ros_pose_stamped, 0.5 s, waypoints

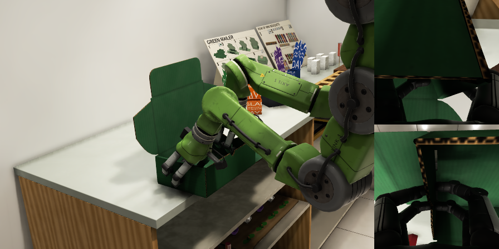R 560 -97 827, 23 -5 -97, -4 100 -6, 0, tips 16 -10 128, 18 4 129, -18 2 128, -18 -13 129. L 562 127 833, 56 2 -83, -4 100 0, 29, tips 18 23 129, 18 -22 128, -18 -17 127, -18 22 128. Base. Camera -118 853 1297, 63 -71 -31, -76 -64 -7
right_pose: {position: {x: 0.5604, y: -0.0972, z: 0.8275}, orientation: {x: -0.024, y: 0.993, z: -0.029, w: 0.116}}
right_gripper: {position: 0.0000}
right_thumb: {thumb_x: 0.0162, thumb_y: -0.0098, thumb_z: 0.1279}
right_index: {index_x: 0.0184, index_y: 0.0042, index_z: 0.1290}
right_middle: {middle_x: -0.0184, middle_y: 0.0019, middle_z: 0.1275}
right_ring: {ring_x: -0.0184, ring_y: -0.0130, ring_z: 0.1290}
left_pose: {position: {x: 0.5621, y: 0.1271, z: 0.8334}, orientation: {x: -0.019, y: 0.956, z: 0.006, w: 0.291}}
left_gripper: {position: 0.0291}
left_thumb: {thumb_x: 0.0183, thumb_y: 0.0228, thumb_z: 0.1288}
left_index: {index_x: 0.0184, index_y: -0.0224, index_z: 0.1285}
left_middle: {middle_x: -0.0184, middle_y: -0.0174, middle_z: 0.1270}
left_ring: {ring_x: -0.0184, ring_y: 0.0216, ring_z: 0.1280}
base: {forward: 0.0000, left: 0.0000, turn_left: 0.000}

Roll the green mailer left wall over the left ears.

right_pose: {position: {x: 0.5593, y: -0.0984, z: 0.8237}, orientation: {x: -0.026, y: 0.992, z: -0.034, w: 0.115}}
right_thumb: {thumb_x: 0.0202, thumb_y: 0.0073, thumb_z: 0.1149}
right_index: {index_x: 0.0124, index_y: -0.0218, index_z: 0.1040}
right_middle: {middle_x: -0.0244, middle_y: -0.0201, middle_z: 0.1067}
right_ring: {ring_x: -0.0244, ring_y: 0.0140, ring_z: 0.1071}
left_pose: {position: {x: 0.5619, y: 0.1381, z: 0.8223}, orientation: {x: -0.020, y: 0.951, z: 0.008, w: 0.309}}
left_gripper: {position: 0.0077}
left_thumb: {thumb_x: 0.0183, thumb_y: 0.0140, thumb_z: 0.1266}
left_index: {index_x: 0.0184, index_y: -0.0094, index_z: 0.1251}
left_middle: {middle_x: -0.0184, middle_y: -0.0061, middle_z: 0.1230}
left_ring: {ring_x: -0.0184, ring_y: 0.0074, ring_z: 0.1239}
base: {forward: 0.0001, left: -0.0001, turn_left: 0.000}
